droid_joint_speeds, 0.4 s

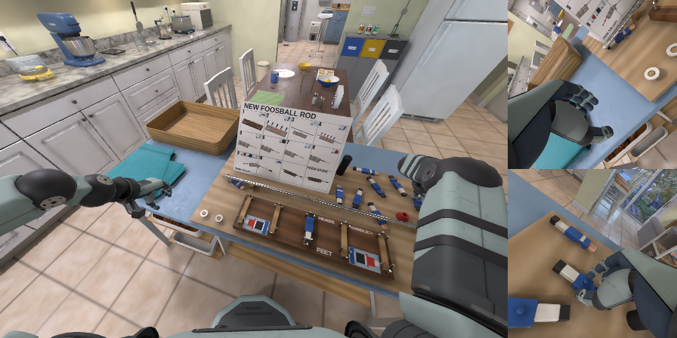R joints 111 32 -12 58 40 -26 66, 478 -654 847, 22 -13 -97, -50 -87 0, 10, tips 13 24 104, 13 55 105, 6 37 57, -8 34 52. L joints 157 71 27 128 49 3 -59, 438 288 939, -1 0 -100, -94 35 1, 38, tips 12 -14 104, 18 -65 105, 3 -65 105, -10 -65 102. Torso joints 680. Base. Camera 134 -2 1412, 68 -2 -74, -2 -100 0

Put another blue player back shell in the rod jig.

[0.31, -0.03, -0.04, 0.38, 0.00, 0.21, -0.09, 1.00, 0.002, 0.002, -0.001, 0.000, 0.000, 0.000, 0.000, 0.000, -0.008, 0.000, 0.000, -0.004, 0.01, 0.01, 0.00, 0.00, 0.00, 0.00, 0.00, 0.52, 0.000, 0.000, 0.000, 0.000, 0.000, 0.000, 0.000, 0.000, 0.000, 0.000, 0.000, 0.000, 0.000, 0.000, 0.000, 0.000]
